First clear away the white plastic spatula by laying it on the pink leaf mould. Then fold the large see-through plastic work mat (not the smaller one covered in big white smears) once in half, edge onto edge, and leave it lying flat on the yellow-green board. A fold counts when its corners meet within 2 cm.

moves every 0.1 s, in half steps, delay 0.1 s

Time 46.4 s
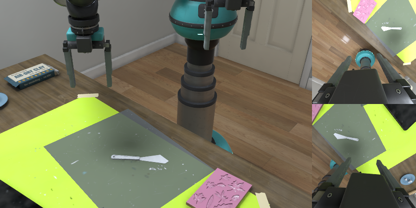C533 R463612442499600500400499497080e441569504 L547589451500600501400500496080e605547480

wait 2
R504502500501500497500
R513506500501502493500
R522510500502504490500
R530514501504504485500
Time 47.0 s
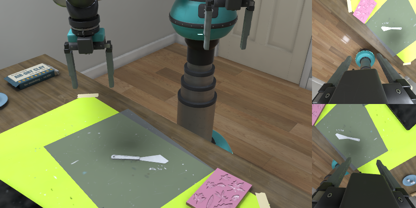C533 R465613442503600500400503498080e441569503 L547589451500600501400500496080e605547480

R538516499504506480500e501504497
R545516500506508477500e501502497
R553516503508510471500e502504495
R561516501509512469500e503510496
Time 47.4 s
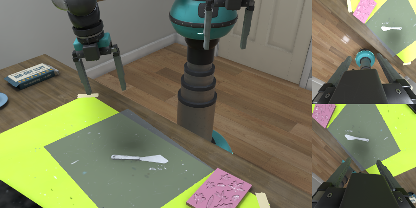C533 R475617442522598505402521505080e442570503 L547589451500600501400500496080e605547480

R566514498510516466500e503510496
R572510497512520461500e503512496
R576502496514524457500e503514496
R576498491518528455500e504516496
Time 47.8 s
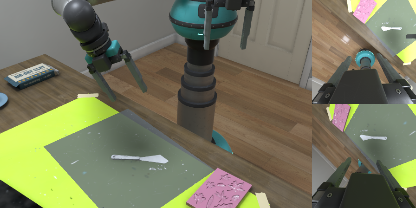C533 R491619442549587508414547522080e442573502 L547589451500600501400500496080e605547480

R573492486522534454500e503512496
R570484479525538452500e504516496
R564478471529542450500e504520496
R556474459531546449500e504514494
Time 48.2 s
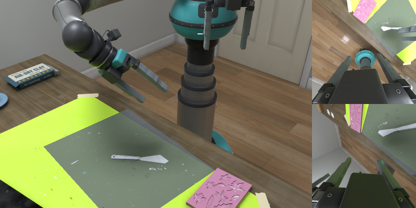C533 R505617438575566506441564550080e443575501 L547589451500600501400500496080e605547480

R544474449535548449500e504516496
R531472437539552449500e505520497
R516478429544556449500e505524497
R504484422549558446500e504520500
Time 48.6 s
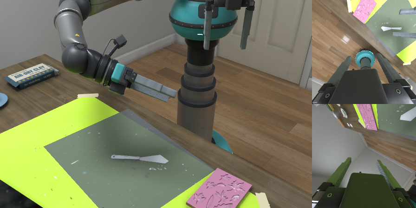C533 R514611426593534486491557581080e444579500 L547589451500600501400500496080e605547480

R499486422554556446500e504518500
R500490428561554447500e502510499
R507496438567552446500e499506503
R514506451575548445500e499504503
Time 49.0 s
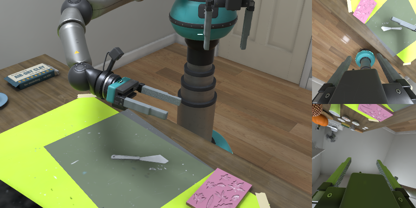C533 R514609410589511456543511590080e446583499 L547589451500600501400500496080e605547480

R515526463582544444500e499500503
R508546471584544449500
R494562474584546458500e500498500
R473572473580550467500e501490497
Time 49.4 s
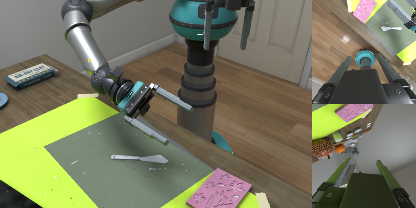C533 R517617402573514433561442554080e446583499 L547589451500600501400500496080e605547480

R454578469572552478500e507488487
R439578472566550485500
R430572481562548489500
R430568494559546493500e509486487
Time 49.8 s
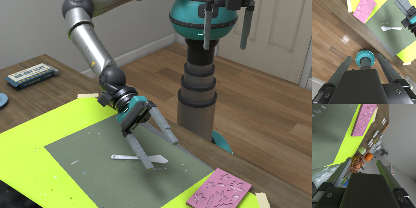C533 R506634397549544425559419491080e447581497 L547589451500600501400500496080e605547480

R440562510557542494500e507492492
R450558525558538491500e511488486
R457552535555536490500e511484486
R463548547555532488500e508488489
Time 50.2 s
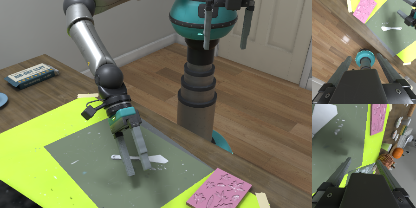C533 R493647400530573438544432441080e449578495 L547589451500600501400500496080e605547480

R470542553554532487500e506490495
R478534554550530488500e509490491
R483528555547528488500e507494492
R489520555543526488500e504498496
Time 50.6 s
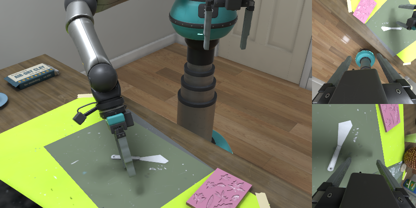C533 R487655412525590464521459411080e451575493 L547589451500600501400500496080e605547480

R494514550538522488500e504500496
R497508544534518488500e507496492
R501502538530516489500
R502498530524514490500
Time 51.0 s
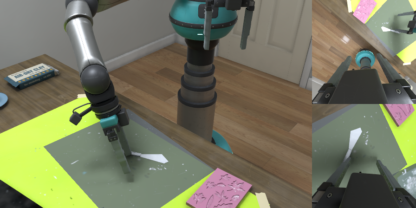C533 R485658423529595486502484401080e452575492 L547589451500600501400500496080e605547480

R502500526521512492500
R503498519515508495500
R504498512509504496500
R504498507505502497500
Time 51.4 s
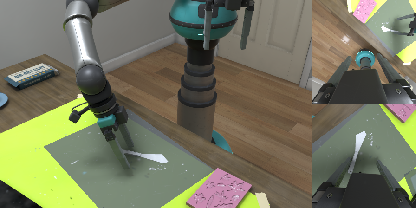C533 R486657428533594496494498400080e452575491 L547589451500600501400500496080e605547480

hold
R500500500
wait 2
R502500504500504500496e499490498
R504500507500508500485e492490506
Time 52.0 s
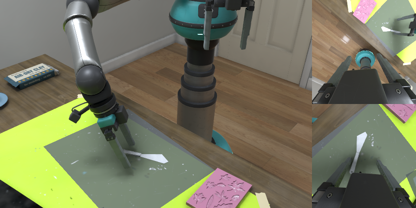C533 R486657428534594498493500400080e452575491 L547589451500600501400500496080e605547480

R507498514500516500500e484490512
R508500521500522500486
R511498521499524498500
R513500522501522497494
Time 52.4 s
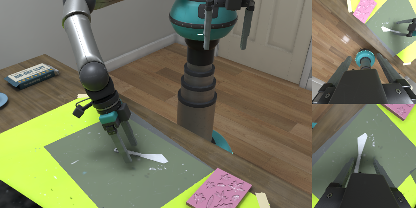C533 R487657431533594494482500402056e449572494 L547589451500600501400500496080e605547480

R511500517502516499500
R504500509500510500500
R500500504
R501500502
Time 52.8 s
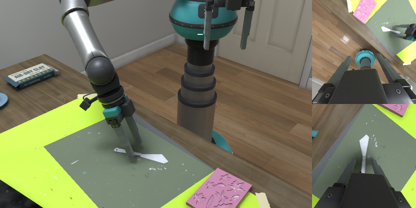C533 R489657435533594489469500405050e446571497 L547589451500600501400500496080e605547480

hold
hold
R500502500500500500495
R500504500500498500500
R502506499501496502494
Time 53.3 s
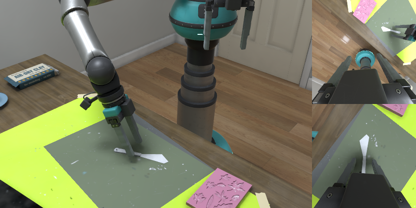C533 R489657435533594489469500405049e446571497 L547589451500600501400500496080e605547480

R502508499501496502494
R502508499500496500494
R500508500500496500495
R500508500500496500500
